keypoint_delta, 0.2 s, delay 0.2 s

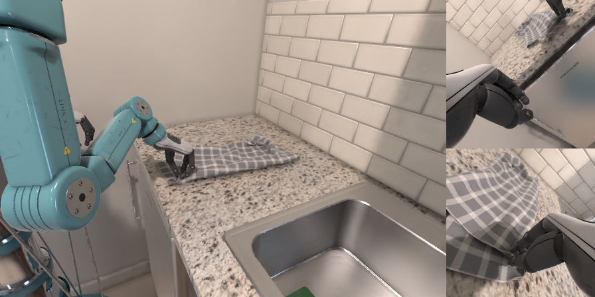R -107 394 597, 2 100 0, 97 -2 23, 0, tips 16 38 125, 22 50 125, 5 50 125. L -453 369 722, 16 98 7, -90 18 -41, 10, tips 15 -34 124, 21 -59 125, 4 -60 125. Camera 1324, 2 46 89, 100 -5 0

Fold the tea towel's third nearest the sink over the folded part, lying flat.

R506483484498499498497500500t502532485i497480490m500491495 L500500500497500498505499502t500500500i500500500m500500500
